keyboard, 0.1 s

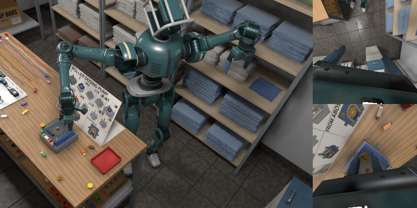R -317 1230 948, 0 100 -2, 19 -2 -98, 32. L 497 815 1063, 0 100 0, 91 0 41, 110. Base. Camera 2206, 9 72 69, 99 -12 0

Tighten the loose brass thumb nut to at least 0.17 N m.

R> q13
